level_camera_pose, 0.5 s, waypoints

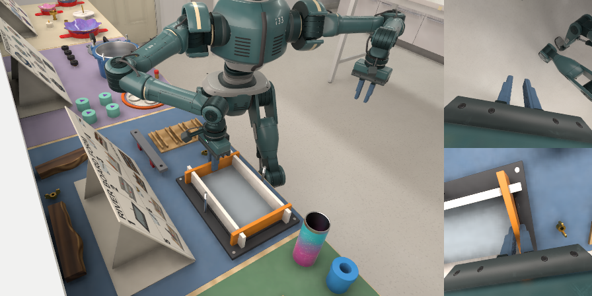R 5 691 731, 0 100 0, -54 0 84, 9. L 520 564 972, 0 100 0, -76 0 65, 22. Base. Camera 733, 3 65 76, 100 -5 0
R501673433500600500446500584009 L630641493500600500424500565022 B500500500

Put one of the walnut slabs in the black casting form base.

R501671433500600500446500584022
